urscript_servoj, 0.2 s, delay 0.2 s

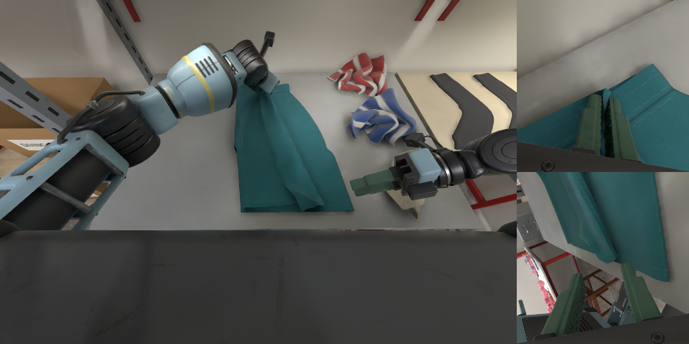R joints 61 84 -43 130 129 -53 -161, 350 -221 836, -6 82 -56, 0 -57 -82, 38. L joints 107 3 -78 54 44 -50 -164, 762 -29 798, 67 -26 -70, -58 -77 -27, 6. Torso joints 310. Base. Head 0 63. Camera 207 0 1191, 46 0 -89, 0 -100 0
servoj([1.0588, 1.4717, -0.7507, 2.2603, 2.2523, -0.9199, -2.8061]) # right
rq_move(167) # right
servoj([1.8677, 0.0522, -1.3566, 0.9451, 0.7676, -0.8774, -2.8701]) # left
rq_move(240) # left
set_torso([0.310])
set_base([0.000, 0.000, 0.0000])
set_head([0.0016, 1.0977])

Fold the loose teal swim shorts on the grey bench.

servoj([1.0611, 1.4827, -0.7450, 2.2612, 2.2624, -0.9253, -2.8084]) # right
rq_move(156) # right
servoj([1.8677, 0.0517, -1.3566, 0.9437, 0.7678, -0.8761, -2.8716]) # left
